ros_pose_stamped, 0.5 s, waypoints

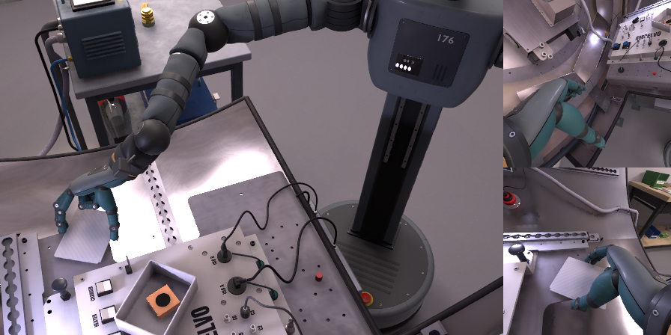R 603 -472 16, 48 7 -87, 26 -96 6, 83, tips 15 -3 124, 23 92 125, 6 96 125, -10 41 63, -21 40 57. L 379 194 325, 0 0 -100, -100 0 0, 96, tips 15 12 123, 21 -106 124, 4 -106 125, -13 -107 122, -28 -104 102. Camera 981 29 830, -60 -27 -76, -41 91 0
right_pose: {position: {x: 0.6034, y: -0.4721, z: 0.0158}, orientation: {x: -0.958, y: -0.136, z: -0.253, w: 0.003}}
right_gripper: {position: 0.0825}
right_thumb: {thumb_x: 0.0153, thumb_y: -0.0032, thumb_z: 0.1244}
right_index: {index_x: 0.0233, index_y: 0.0924, index_z: 0.1252}
right_middle: {middle_x: 0.0064, middle_y: 0.0962, middle_z: 0.1250}
right_ring: {ring_x: -0.0098, ring_y: 0.0405, ring_z: 0.0628}
right_little: {little_x: -0.0213, little_y: 0.0400, little_z: 0.0567}
left_pose: {position: {x: 0.3789, y: 0.1939, z: 0.3246}, orientation: {x: 0.707, y: -0.707, z: -0.002, w: 0.001}}
left_gripper: {position: 0.0960}
left_thumb: {thumb_x: 0.0151, thumb_y: 0.0120, thumb_z: 0.1231}
left_index: {index_x: 0.0211, index_y: -0.1057, index_z: 0.1242}
left_middle: {middle_x: 0.0040, middle_y: -0.1062, middle_z: 0.1253}
left_ring: {ring_x: -0.0126, ring_y: -0.1069, ring_z: 0.1215}
left_little: {little_x: -0.0282, little_y: -0.1044, little_z: 0.1022}

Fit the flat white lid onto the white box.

right_pose: {position: {x: 0.5929, y: -0.4735, z: 0.0150}, orientation: {x: -0.965, y: -0.068, z: -0.252, w: -0.013}}
right_gripper: {position: 0.0675}
right_thumb: {thumb_x: 0.0152, thumb_y: 0.0000, thumb_z: 0.1248}
right_index: {index_x: 0.0234, index_y: 0.0919, index_z: 0.1249}
right_middle: {middle_x: 0.0059, middle_y: 0.0928, middle_z: 0.1252}
right_ring: {ring_x: -0.0099, ring_y: 0.0405, ring_z: 0.0632}
right_little: {little_x: -0.0210, little_y: 0.0400, little_z: 0.0566}
left_pose: {position: {x: 0.3788, y: 0.1939, z: 0.3247}, orientation: {x: 0.707, y: -0.707, z: -0.001, w: 0.000}}
